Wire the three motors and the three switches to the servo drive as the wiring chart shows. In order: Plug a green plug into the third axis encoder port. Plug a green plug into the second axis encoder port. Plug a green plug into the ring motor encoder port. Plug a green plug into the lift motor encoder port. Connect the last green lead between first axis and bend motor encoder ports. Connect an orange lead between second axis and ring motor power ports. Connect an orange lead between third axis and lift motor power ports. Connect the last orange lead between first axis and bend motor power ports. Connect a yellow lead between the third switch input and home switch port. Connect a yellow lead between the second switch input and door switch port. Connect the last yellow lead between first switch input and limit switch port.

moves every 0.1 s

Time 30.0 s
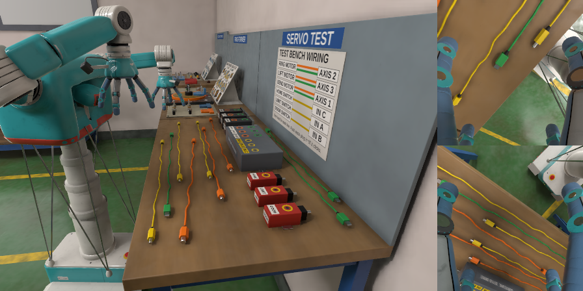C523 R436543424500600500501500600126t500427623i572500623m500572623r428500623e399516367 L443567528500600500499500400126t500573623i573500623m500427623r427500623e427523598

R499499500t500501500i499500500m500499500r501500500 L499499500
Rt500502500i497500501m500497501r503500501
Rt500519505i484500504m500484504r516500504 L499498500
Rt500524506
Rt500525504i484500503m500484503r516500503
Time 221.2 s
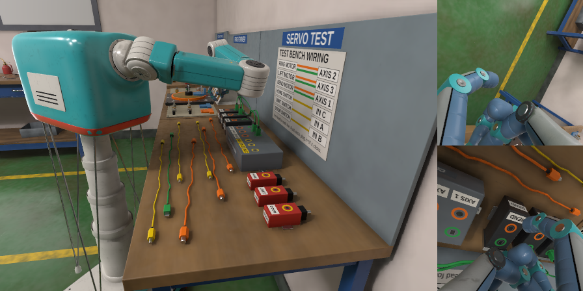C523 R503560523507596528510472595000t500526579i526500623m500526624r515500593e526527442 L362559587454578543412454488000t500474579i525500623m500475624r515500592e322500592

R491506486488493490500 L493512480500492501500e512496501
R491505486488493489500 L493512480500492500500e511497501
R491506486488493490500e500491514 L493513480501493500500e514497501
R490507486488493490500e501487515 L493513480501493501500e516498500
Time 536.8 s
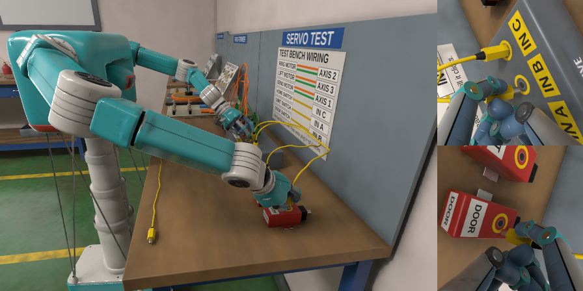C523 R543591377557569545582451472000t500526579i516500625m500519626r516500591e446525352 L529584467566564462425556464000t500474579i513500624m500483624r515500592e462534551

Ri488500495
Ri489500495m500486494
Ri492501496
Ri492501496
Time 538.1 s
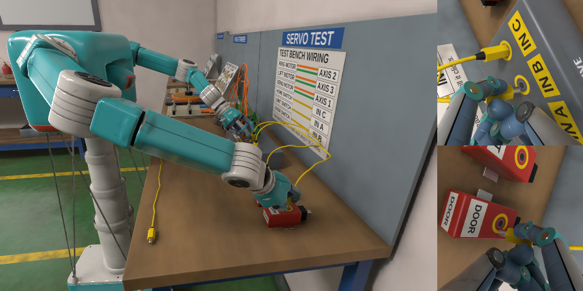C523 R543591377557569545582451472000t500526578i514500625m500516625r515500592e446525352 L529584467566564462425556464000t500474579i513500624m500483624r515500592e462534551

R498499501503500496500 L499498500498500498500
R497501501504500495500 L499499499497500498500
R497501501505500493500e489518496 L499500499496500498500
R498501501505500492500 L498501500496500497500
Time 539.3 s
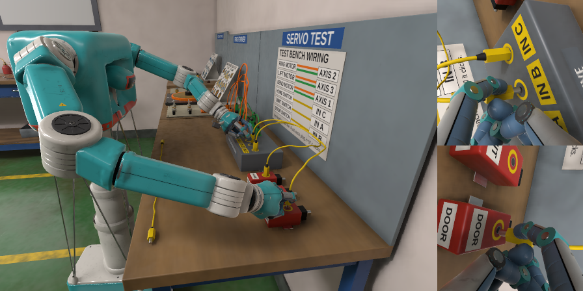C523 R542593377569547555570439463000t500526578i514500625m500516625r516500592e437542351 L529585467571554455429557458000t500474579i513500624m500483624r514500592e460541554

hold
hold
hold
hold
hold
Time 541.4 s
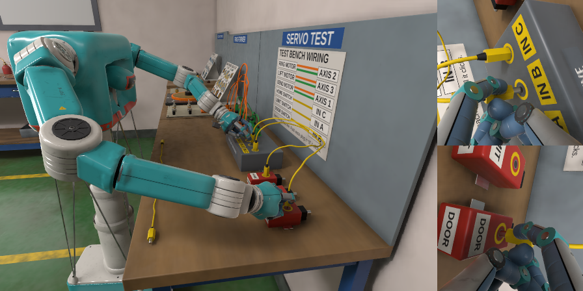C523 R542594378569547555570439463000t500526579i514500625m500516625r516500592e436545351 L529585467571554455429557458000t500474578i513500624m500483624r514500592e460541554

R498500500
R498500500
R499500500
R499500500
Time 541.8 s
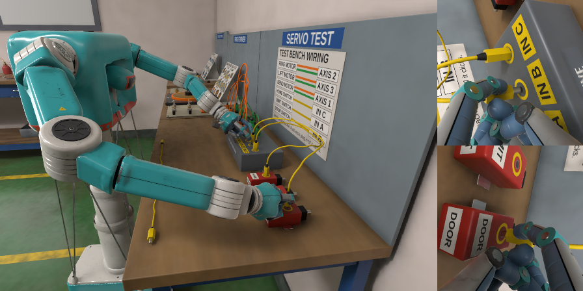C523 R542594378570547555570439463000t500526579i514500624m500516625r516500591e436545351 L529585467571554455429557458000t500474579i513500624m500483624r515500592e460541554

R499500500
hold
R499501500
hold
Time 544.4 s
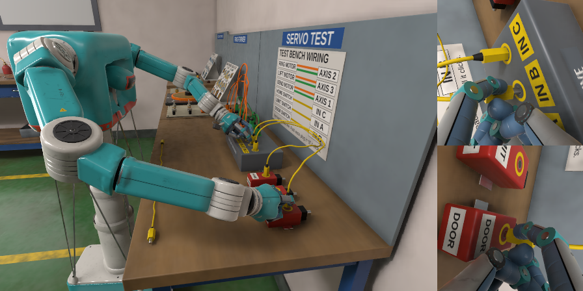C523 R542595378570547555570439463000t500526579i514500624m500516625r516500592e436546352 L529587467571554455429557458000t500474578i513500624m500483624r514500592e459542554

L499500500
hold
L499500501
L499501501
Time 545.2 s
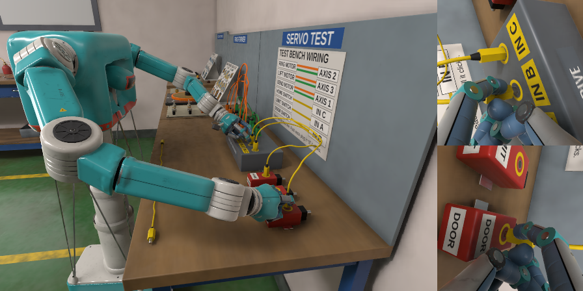C523 R542595378570547555570439463000t500526579i514500624m500516625r515500592e436546352 L529587467571554455430557458000t500474579i513500624m500483624r514500592e459543554

L499502501
L499502502
hold
L499501501
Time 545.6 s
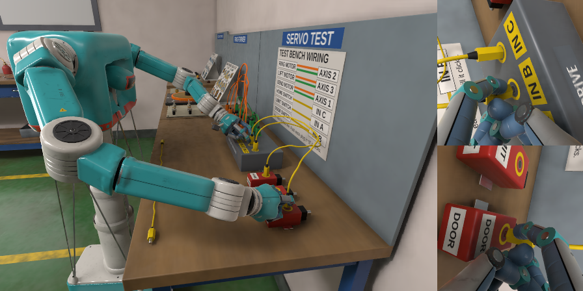C523 R542595378570547555570439463000t500526579i514500624m500516625r516500592e436546352 L528588467571554455430557458000t500474579i514500624m500483624r514500592e459543555

hold
L499502500
hold
R500499500500500500500 L500499500500500500500
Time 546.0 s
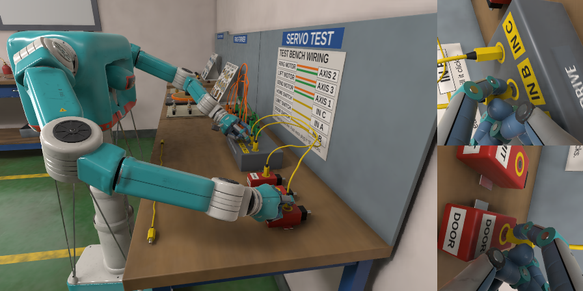C523 R542595378570547555570439463000t500526578i514500624m500516625r515500592e436546352 L528588467571554455430557458000t500474579i514500624m500483624r515500592e459544555

hold
hold
hold
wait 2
L499498500501500501500i502500499m500499499
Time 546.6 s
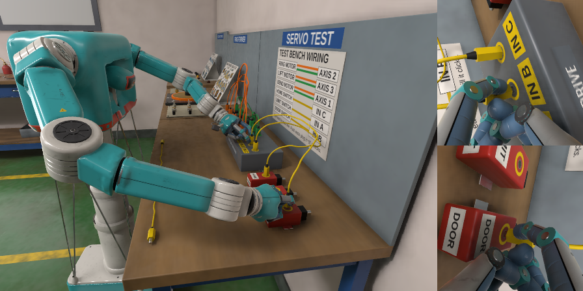C523 R542595378570546555570439463000t500526579i514500624m500516625r516500592e436546352 L528588467571554455430557458000t500474579i514500624m500483624r514500592e459544555

Li506500499m500494499
Li506500499m500494499
Li506500499m500494499
Li509500500m500493500
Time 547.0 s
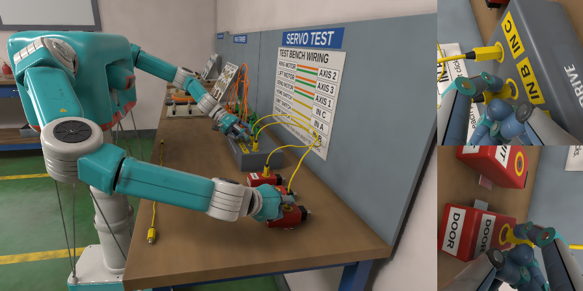C523 R542595378570546555570439463000t500526578i514500624m500516625r515500592e436546352 L528588468571555455429557458000t500474579i520500622m500477622r515500592e459543555

Li508500501m500496501
Li505500501
hold
hold
Ri507500500m500505500 Lt500503506
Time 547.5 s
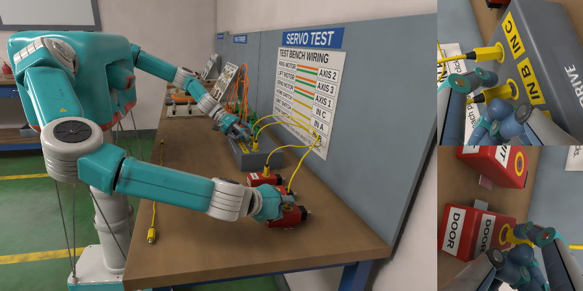C523 R542595378570546555570439463000t500526579i514500624m500516625r516500592e436546352 L528588467571555455429557458000t500474578i526500623m500474623r514500592e459543555

Rm500506500
Ri506500499m500506499
Ri507500499m500507499 Lt500502507
Ri508500499m500506499
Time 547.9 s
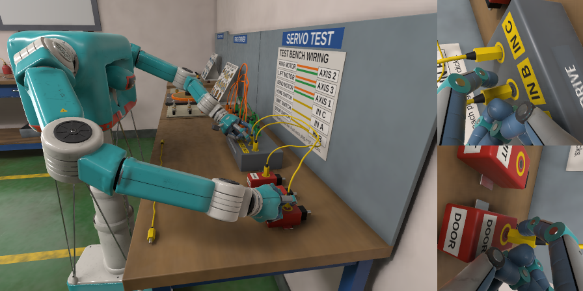C523 R542595378570547555570439463000t500526578i522500623m500523624r516500591e436546352 L528588467571555455429557458000t500474579i526500623m500474623r515500592e459543555

Ri506500500
hold
hold
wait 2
R499495500 L500496500t500503506
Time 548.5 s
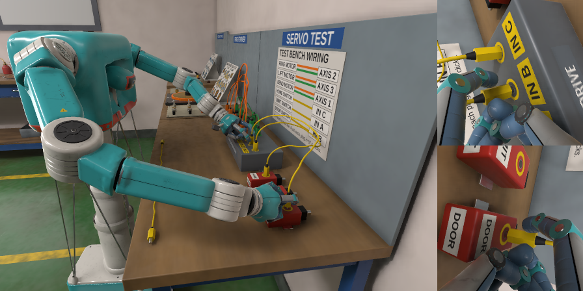C523 R542595378570547555570439463000t500526578i526500623m500527624r516500592e436546352 L528588467571555455429557458000t500474578i526500623m500474623r514500592e459543555

R499493500 L500493500
R500491500499500501500 L500490500500500501500
R501489501497500503500 L500488500502500502500t500502507
R502488502495500506500 L501487500504500503500
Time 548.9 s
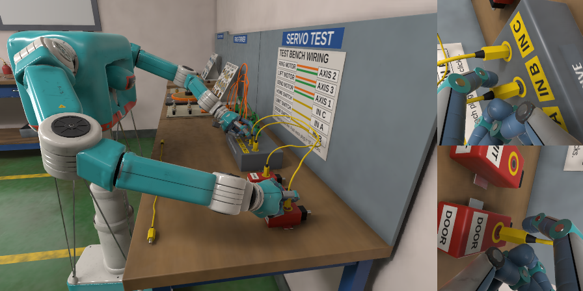C523 R542592378569549553571439464000t500526579i526500623m500527624r516500591e437542350 L529585467570556456428556459000t500474578i526500623m500474623r515500592e460540555

R502488502493500508500 L502487499505500504500
R502490501492500509500 L502489500505500505500
R502492501493500508500 L501492500505500505500
R501495500496500505500 L500495500
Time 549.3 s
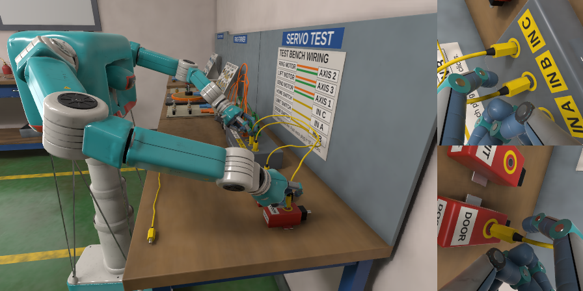C523 R543589379563561548577444470000t500526578i526500623m500527624r516500592e442532350 L530581467566563460425554462000t500474579i526500623m500474623r515500592e463533552

L500497499501500501500
Lt500503506
hold
Li493500500m500507500
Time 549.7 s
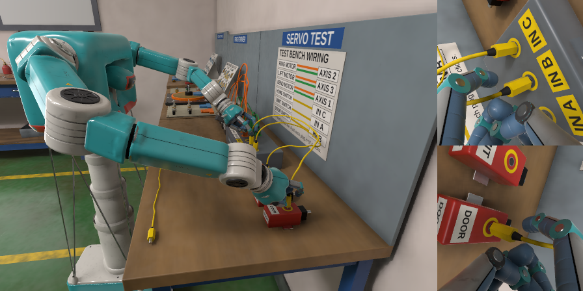C523 R544589379561564547579446471000t500526579i526500623m500527624r516500591e442531350 L530581467565565461424553463000t500474578i526500623m500474623r515500592e463533552

Lt500502507m500508500
Li492500500m500508500
Li491500499m500509499
Li491500498m500510497
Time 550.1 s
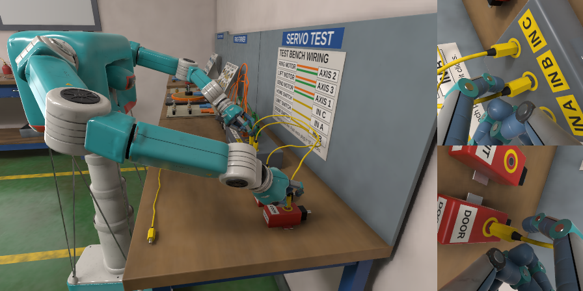C523 R544589379561564547579446471000t500526578i526500623m500527624r516500592e442531350 L530581467565565461424553463000t500474579i516500623m500484623r515500592e463533552

Li490500497m500510497
Li490500496m500510496
Li490500496m500510496
Li490500496m500510496
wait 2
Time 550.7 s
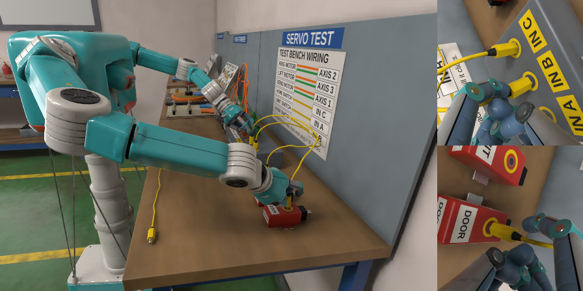C523 R543589379561564547579446471000t500526579i526500623m500527624r516500591e442531350 L530581467565565461424553463000t500474579i510500622m500489622r514500593e463533552

Ri494500501m500494501
Ri492500500m500492500
Ri491500499m500491499
Ri490500498m500490498
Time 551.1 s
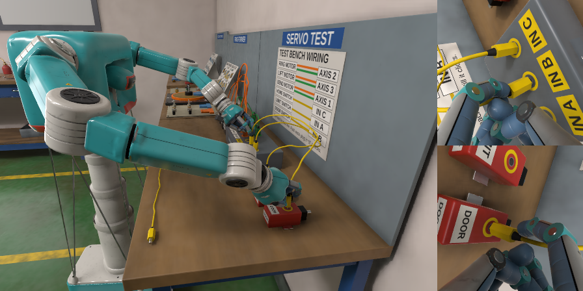C523 R543589379561564547579446471000t500526578i518500623m500519624r516500592e442531350 L530581467565565461424553463000t500474579i510500622m500489622r515500592e463533552

Ri490500497m500490497
Ri490500497m500490497
Ri490500497m500490497
Ri490500497m500490497
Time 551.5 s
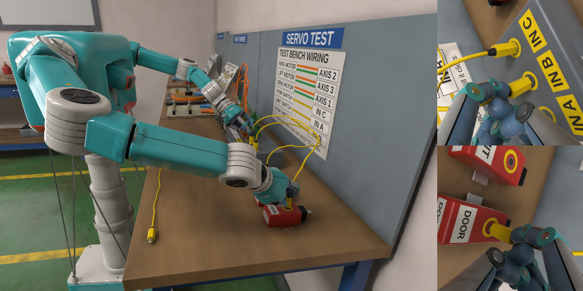C523 R544589379561564547579446471000t500526578i510500622m500512622r516500592e442531350 L530581467565565461424553463000t500475579i510500622m500489622r514500593e463533552

Ri490500496m500490496
Ri490500495m500490495
hold
hold
Rm500490496
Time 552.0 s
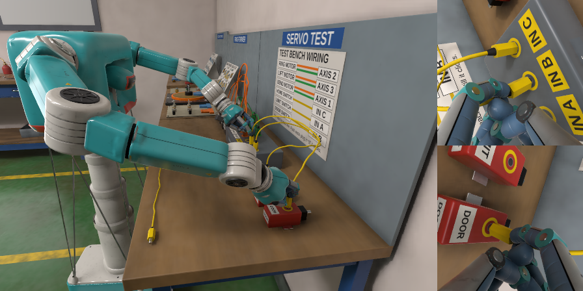C523 R543589379561564547579446471000t500526578i509500622m500511622r515500592e442531350 L530581467565565461424553463000t500475579i510500622m500489622r515500592e463533552

L499499500
L499500500
L500501500
R500499500 L500502500
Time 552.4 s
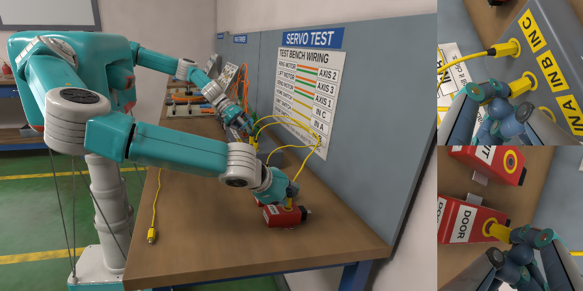C523 R543589379561564547579446471000t500526578i509500622m500512622r516500592e442531350 L530581467565565461424554463000t500475579i510500622m500489622r514500593e463533552

hold
L499503500
hold
L500503499
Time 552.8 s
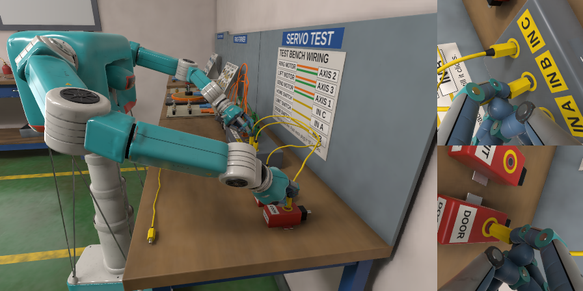C523 R543589379561564547579446471000t500526578i509500622m500512622r516500591e442531350 L530581467565565460424554463000t500474579i509500622m500489622r514500593e463533552

L500503500
L499504500
hold
L500504501
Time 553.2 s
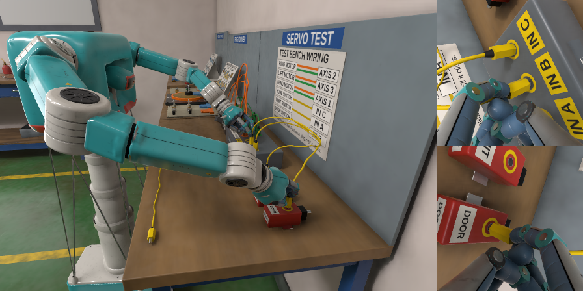C523 R543589379561564547579446471000t500526578i509500622m500512622r515500592e442531350 L530582467565565460424554463000t500475579i510500622m500489622r514500592e463534552

L500504501
L500505501r504500491
L500505501
L500506501r504500491
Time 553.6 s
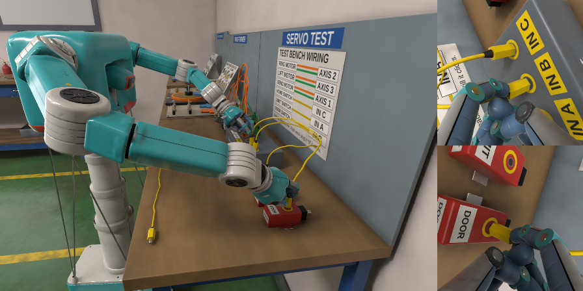C523 R543589379561564547579446471000t500526579i509500622m500512622r516500592e442531350 L530582467565564460424554463000t500474579i510500622m500489622r514500593e463534552

L500506502
L500506502
R500499500 L500505501
L500505501e501498498
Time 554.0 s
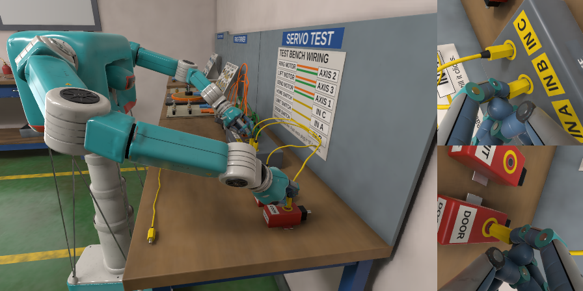C523 R543589379561564547579446471000t500525578i509500622m500512622r515500592e442531350 L530583467565565460424554463000t500475579i510500622m500489622r515500593e462534552

L500505501
L500505501
L500506501
L501507501
hold
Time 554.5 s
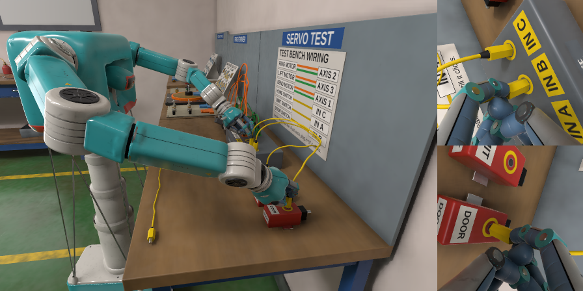C523 R543589379561564547579446471000t500526579i509500622m500512622r516500592e442531350 L530583467565564460424554463000t500475579i510500622m500489622r515500593e463534551

L500508501
L500509501
hold
L500510501
hold
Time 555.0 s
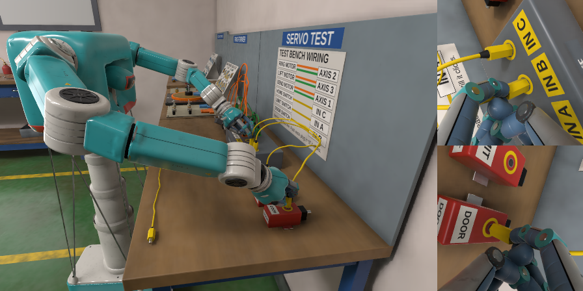C523 R543589379561564547579446471000t500525578i509500622m500512622r515500592e442532350 L530583467566564460425554463000t500474579i511500622m500488622r515500593e462534551

R501500500 L501499500500500500500
L501499500501500501500
hold
Lm500509496
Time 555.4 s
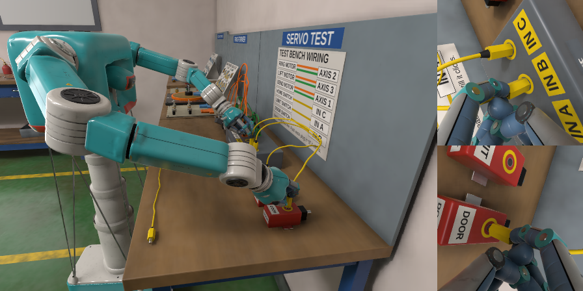C523 R544589379561564547579446471000t500526579i509500622m500512622r515500592e442532350 L530583467566564460424554463000t500475579i510500622m500489622r515500593e463534551

Lt500502505
hold
hold
L500500500500500501500t500502506
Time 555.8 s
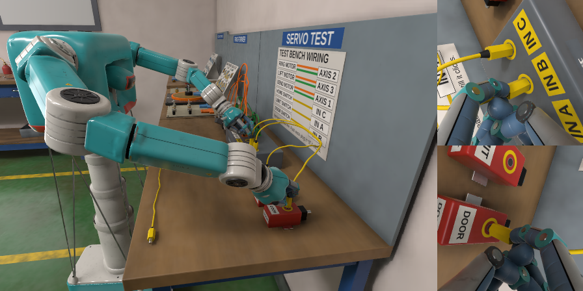C523 R544589379561564547579446471000t500526579i509500622m500512622r516500592e442532350 L530583467565564460424554463000t500475579i510500622m500489622r515500593e463534551

hold
R499501500
R500501500
R500502500
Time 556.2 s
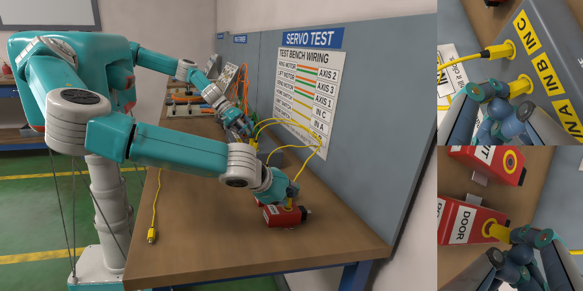C523 R544589379561564547579446471000t500526579i509500622m500512622r515500592e442532350 L530583467565565460424554463000t500475579i510500622m500489622r515500593e463534551

hold
R499503499
R499504499
R499504500
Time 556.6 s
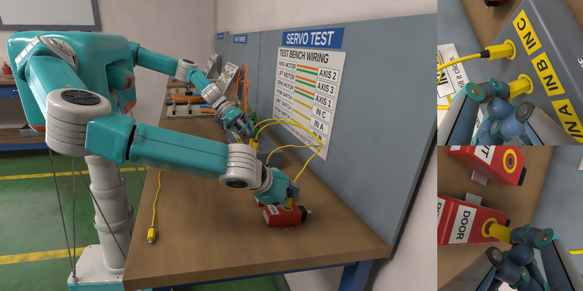C523 R544589379561563547579446471000t500526579i509500622m500512622r516500592e442532350 L530583467565565460424554463000t500475579i510500622m500489622r515500593e463534551

R499505500
R499506500
R499506499
R499507499
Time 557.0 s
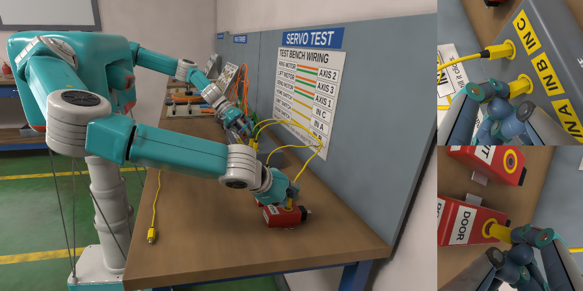C523 R544589379562563547578445471000t500525579i510500622m500511622r515500592e442533350 L530583467565565460424554463000t500475579i510500622m500489622r515500593e463534551

Rt500498506i489500494
R499508499m500491496
R499508499
R498509499
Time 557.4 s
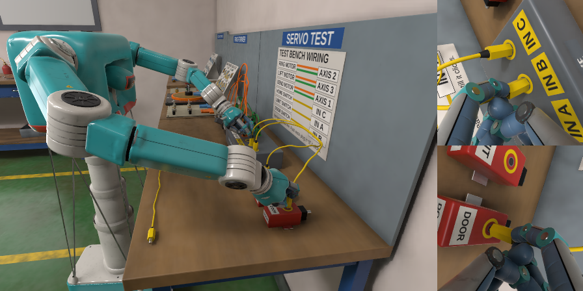C523 R544590379562563547578445471000t500525578i511500622m500511622r515500592e442533351 L530583467565565460424554463000t500475579i510500622m500489622r515500593e463534551

hold
R499510499
R499511499
hold
R499512499
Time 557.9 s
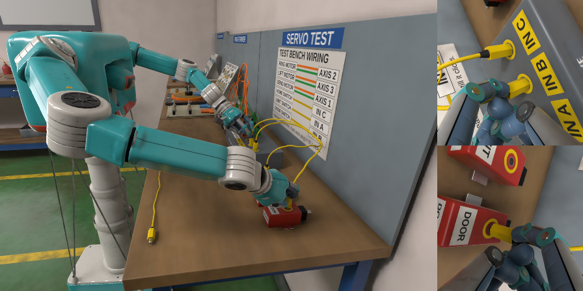C523 R544590379562563547578445470000t500525578i511500622m500511622r516500592e442533351 L529583467565565460424554463000t500475579i510500622m500489622r515500593e463534551

hold
R501500499500500500500 L501500499
R500500499499500501500
hold
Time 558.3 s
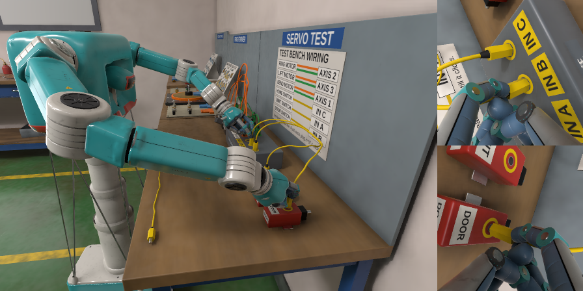C523 R544589379562563548578445471000t500525578i511500622m500511622r515500592e442533350 L530583467565565460424554463000t500475579i510500622m500489622r515500593e463534551

R500501500
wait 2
Ri489500495
R499501500499500501500
R498501500
